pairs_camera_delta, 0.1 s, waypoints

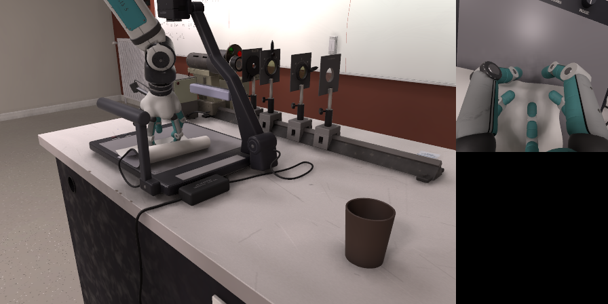R -186 -42 1029, -10 77 63, 99 9 5, 62, tips 0 -38 146, 37 -12 147, 23 32 147, -23 32 146, -38 -12 147. Camera 379, -2 -94 -35

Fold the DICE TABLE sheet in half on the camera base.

position x=+2 y=+0 z=+0 rotation rx=-1.3 ry=-5.9 rz=+5.8 grip=-1 thumb thumb_x=+0 thumb_y=+0 thumb_z=+0 index index_x=+0 index_y=+0 index_z=+0 middle middle_x=-1 middle_y=+0 middle_z=+0 ring ring_x=+1 ring_y=+0 ring_z=+0 little little_x=-6 little_y=-2 little_z=+2
